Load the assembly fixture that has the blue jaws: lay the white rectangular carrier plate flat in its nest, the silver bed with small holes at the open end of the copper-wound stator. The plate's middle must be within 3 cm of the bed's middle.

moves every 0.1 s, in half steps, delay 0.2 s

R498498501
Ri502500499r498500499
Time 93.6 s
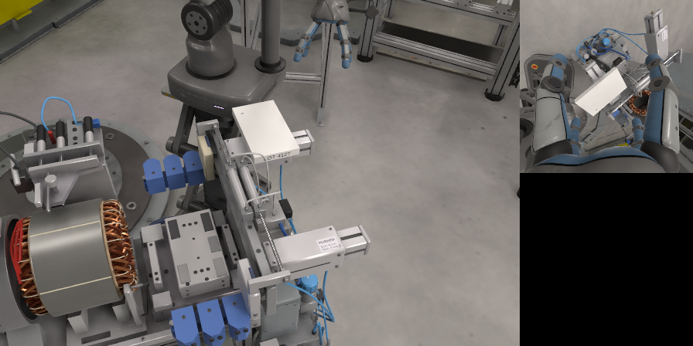C546 R535651485489590457415469457126t500427623i572500623m500572623r428500623e482593541

Ri509500496r491500496
Ri512500494r488500494
Ri520500488r480500488
hold
Ri512500491r488500491
hold
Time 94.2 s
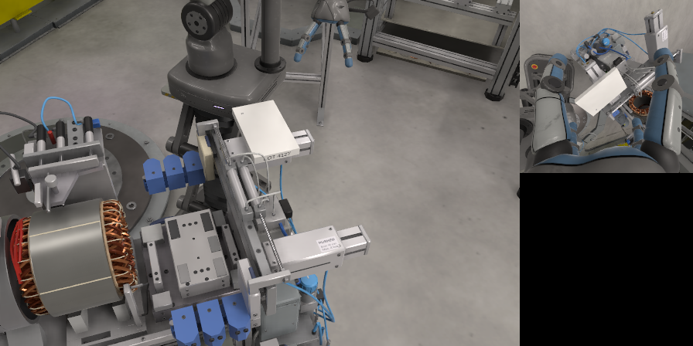C546 R535651485489590457415469457126t500427623i588500615m500572623r412500615e482593541

hold
hold
hold
R496498501501496502500
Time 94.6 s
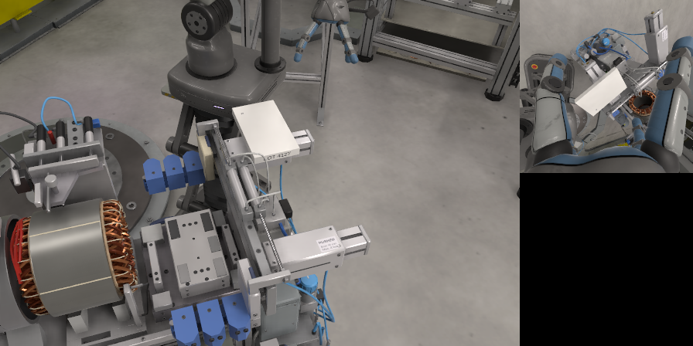C546 R535651485489590457415469457126t500427623i596500609m500572623r404500609e482593541

R494500499503492503500
R492502499502486506500
R489504499504480507500
R486504496505474509500
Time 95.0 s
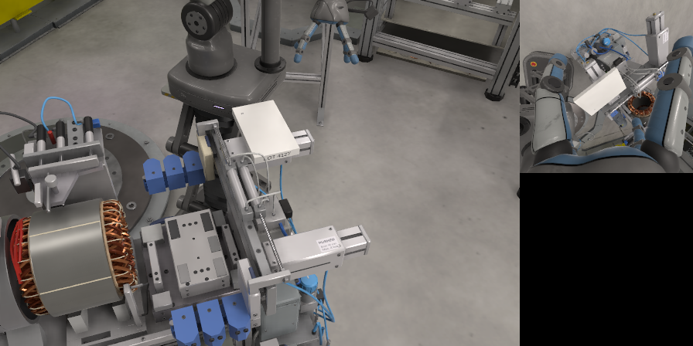C546 R535652484490590458419468451126t500427623i596500609m500572623r404500609e481593541

R483504496506470511500
R482506497506464513500
R481508495507458515500
R481510495507454515500
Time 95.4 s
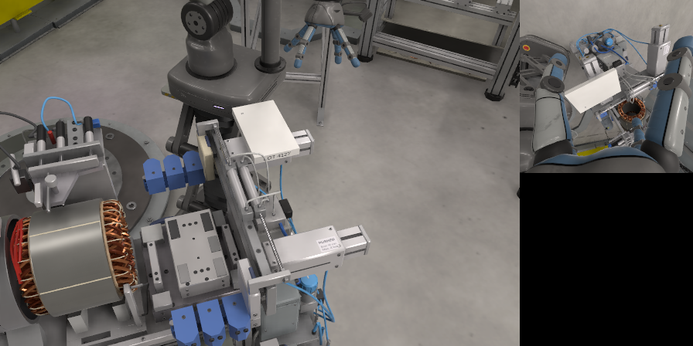C546 R531653483491591460435464433126t500427623i596500609m500572623r404500609e479592542

R478510495508452516500
R475510495507448518500
R473512496507442518500
R472512497507440518500
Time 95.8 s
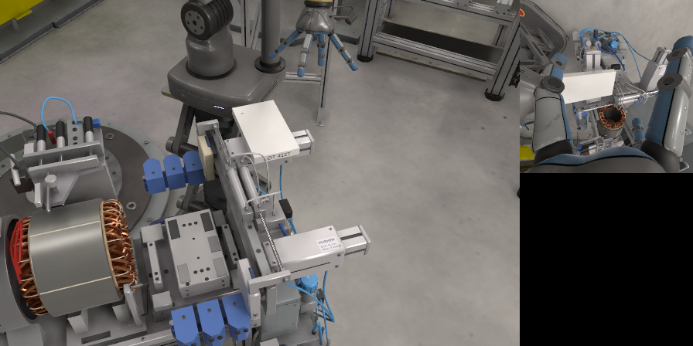C546 R527656482494592462469462413126t500427623i596500609m500572623r404500609e476592543

R471512496505438519500
R471512496505436519500
R472514497504434517500
R470512498502434519500
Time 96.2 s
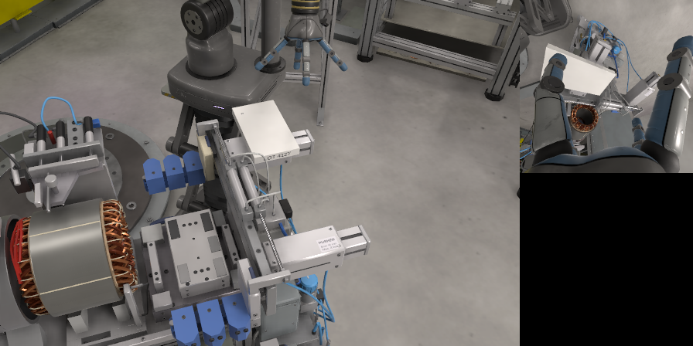C546 R521659481498594465518466408126t500427623i596500609m500572623r404500609e472591544

R470512498502434519500
R472512500500434518500
R472512500498436517500
R472512500497438515500
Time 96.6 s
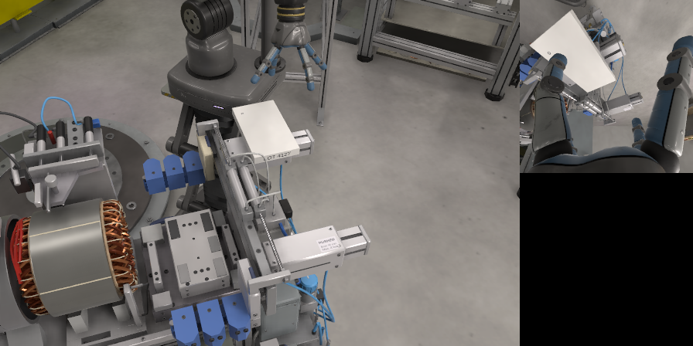C546 R515663480502594466565473429126t500427623i596500609m500572623r404500609e468591547

R473512502497440515500
R474510503496442517500
R474510503496444517500
R476508502496448514500
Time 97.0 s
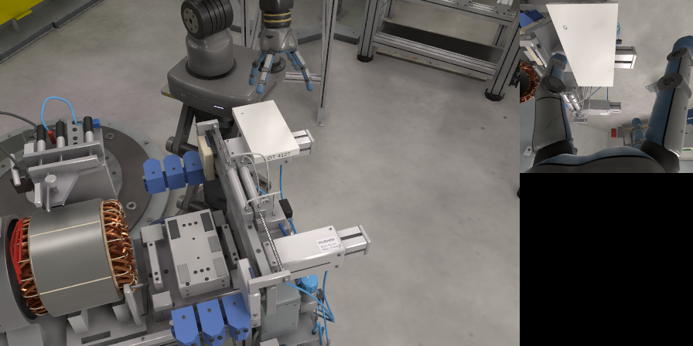C546 R510665480506594466590480461126t500427623i596500609m500572623r404500609e466591549

R478508502495454512500
R480508504495458512500
R481506502495462512500
R484504503495466509500
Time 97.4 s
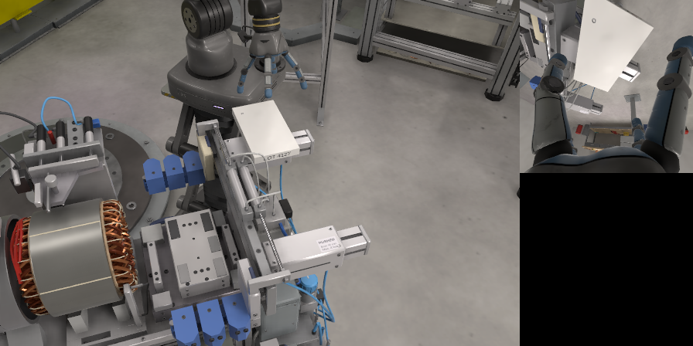C546 R505668480509593466600491502126t500427623i596500609m500572623r404500609e464591553

R485504504495472509500
R488502505495478507500
R491502502497482505500
R493500501498488504500
